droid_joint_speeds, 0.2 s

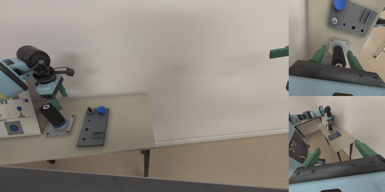R joints 62 87 -34 116 -35 62 -52, 365 -284 434, 24 88 -41, 97 -24 4, 110. L joints 70 58 -59 93 -104 98 -50, 464 397 161, -1 0 -100, -98 -19 1, 68. Torso joints 516. Base. Head 4 46. Camera 94 6 602, 69 5 -72, 7 -100 0

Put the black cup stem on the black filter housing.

[0.00, 0.00, 0.00, 0.00, 0.00, 0.00, 0.00, 0.00, 0.03, -0.54, -0.16, -0.33, -0.23, -0.07, 0.03, 0.38, 0.000, 0.000, 0.000, 0.00, 0.00, 0.00]
